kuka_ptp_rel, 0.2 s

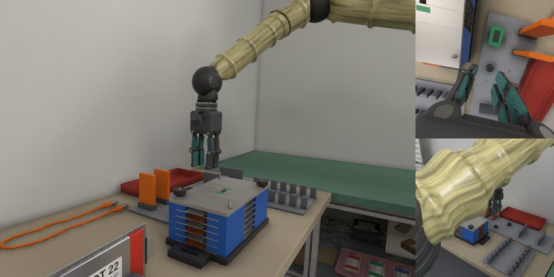R joints 111 26 40 89 -65 -53 -23, 821 -168 959, 0 0 -100, 93 -37 0, 40. Torso joints 774. Base. Camera 596 612 1130, 27 -96 -13, -96 -27 3

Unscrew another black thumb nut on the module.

PTP_REL {A1 2.93, A2 -0.13, A3 -1.11, A4 4.23, A5 -0.03, A6 0.81, A7 8.79}
